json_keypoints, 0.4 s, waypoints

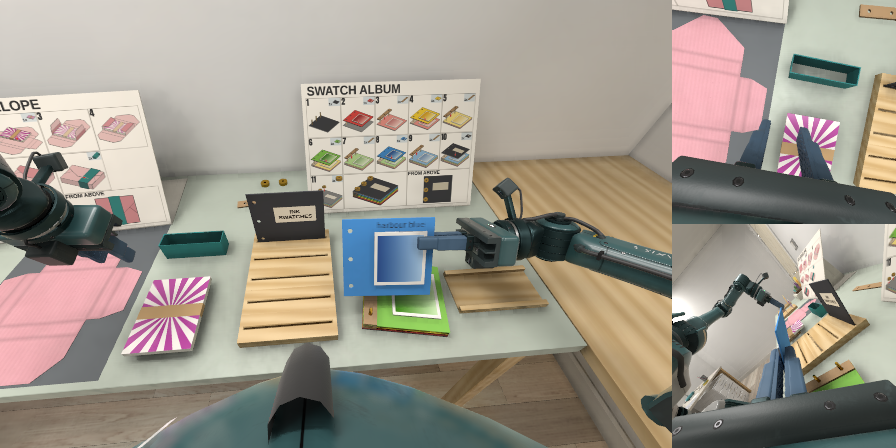R 402 -177 144, 7 100 -3, 88 -8 -48, 5. L 426 330 132, 31 0 -95, -4 -100 -2, 34. Base. Head -5 45. Camera 110 -7 490, 70 -6 -71, -8 -100 0
{"right": {"points": [393.0, -296.1, 147.2, 391.1, -175.5, 149.7, 412.8, -177.5, 137.9]}, "left": {"points": [389.2, 329.2, 246.3, 425.3, 302.7, 131.7, 427.6, 356.5, 132.7]}, "base": [0.0, 0.0, 0.000], "head": [-0.085, 0.786]}

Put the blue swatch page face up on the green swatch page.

{"right": {"points": [382.5, -316.3, 132.8, 397.2, -196.9, 126.6, 406.1, -200.6, 109.1]}, "left": {"points": [389.2, 329.1, 246.2, 425.3, 302.7, 131.6, 427.7, 356.4, 132.6]}, "base": [-0.2, 0.0, 0.000], "head": [-0.084, 0.786]}
